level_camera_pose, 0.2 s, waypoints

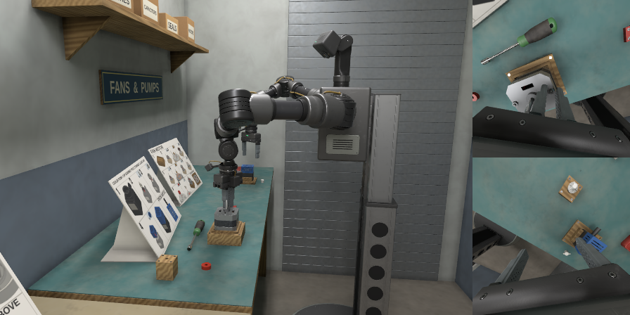R 79 358 1982, 0 100 0, -63 -1 77, 94. L -30 427 1325, 0 100 0, 68 0 74, 17. Base. Camera 1344, 0 19 98, 100 0 0
R520589746500600500437499577094 L493607581500600500568500574017 B500500500

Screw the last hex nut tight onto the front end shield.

L493607581500600500570500571000
